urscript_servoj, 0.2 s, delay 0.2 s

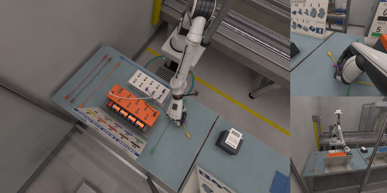R joints -21 25 126 -29 -26 75, 577 315 18, -2 54 -84, 100 5 1, 0, tips 24 51 156, 26 77 158, 9 61 97, -14 57 87, -30 57 78. Torso joints 525. Base. Camera 942 165 1113, -32 -14 -94, -54 84 5
servoj([-0.3702, 0.4426, 2.2025, -0.4985, -0.4515, 1.3032])
rq_move(255)
set_thumb([0.024, 0.051, 0.156])
set_index([0.026, 0.077, 0.158])
set_middle([0.009, 0.061, 0.097])
set_ring([-0.014, 0.057, 0.087])
set_little([-0.030, 0.057, 0.078])
set_torso([0.525])
set_base([0.000, 0.000, 0.0000])

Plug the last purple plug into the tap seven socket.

servoj([-0.3265, 0.2302, 2.3525, -0.4483, -0.3845, 1.0917])
set_thumb([0.025, 0.056, 0.153])
set_index([0.027, 0.073, 0.155])
set_middle([0.009, 0.062, 0.095])
set_ring([-0.015, 0.059, 0.083])
set_little([-0.030, 0.058, 0.076])
set_base([0.000, 0.000, -0.0002])
